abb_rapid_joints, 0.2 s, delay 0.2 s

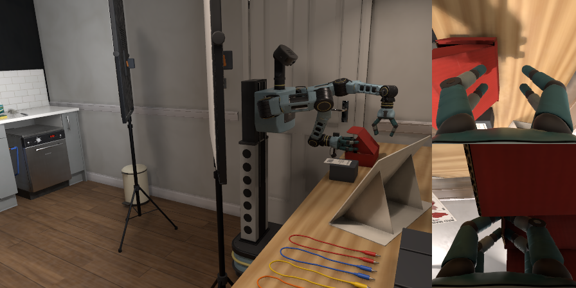R joints 103 -10 -139 114 24 -110 62, 482 -18 929, 99 -10 -4, 10 99 5, 0, tips 18 -8 130, 19 4 130, -19 6 128, -19 -7 130. L joints 105 19 -107 57 -68 85 32, 596 132 971, -1 -8 -100, 100 -5 -1, 57, tips 18 37 131, 19 -36 131, -19 -37 131, -19 37 131. Torso joints 650. Base. Camera 710 -1806 1392, -50 83 -25, 86 51 -4
T_ROB_R: MoveAbsJ [103.5,-10.4,-138.8,113.5,23.7,-110.4,61.5], vmax, fine, tool0;
T_ROB_R: g_MoveTo 0.0;
T_ROB_R: Set_thumb [17.8,-7.7,129.7];
T_ROB_R: Set_index [18.6,4.3,129.7];
T_ROB_R: Set_middle [-18.6,5.9,128.4];
T_ROB_R: Set_ring [-18.6,-6.6,129.6];
T_ROB_L: MoveAbsJ [104.6,19.3,-107.5,56.9,-67.7,85.2,32.2], vmax, fine, tool0;
T_ROB_L: g_MoveTo 56.9;
T_ROB_L: Set_thumb [18.3,36.7,131.3];
T_ROB_L: Set_index [18.6,-36.4,131.2];
T_ROB_L: Set_middle [-18.6,-37.1,131.3];
T_ROB_L: Set_ring [-18.6,37.0,131.4];
Set_torso [650.2];
Set_base [0.0,0.0,0.0];

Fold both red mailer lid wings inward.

T_ROB_R: MoveAbsJ [103.4,-10.6,-138.9,113.4,23.6,-110.6,61.7], vmax, fine, tool0;
T_ROB_R: Set_thumb [18.2,16.9,114.6];
T_ROB_R: Set_index [19.6,-30.7,101.7];
T_ROB_R: Set_middle [-17.6,-26.2,103.4];
T_ROB_R: Set_ring [-17.6,24.4,106.6];
T_ROB_L: MoveAbsJ [102.7,8.8,-108.6,51.6,-69.8,84.7,37.6], vmax, fine, tool0;
T_ROB_L: g_MoveTo 57.2;
T_ROB_L: Set_thumb [18.3,36.9,130.5];
T_ROB_L: Set_index [18.6,-36.7,131.2];
T_ROB_L: Set_ring [-18.6,36.8,131.4];
Set_base [0.2,0.1,0.0];
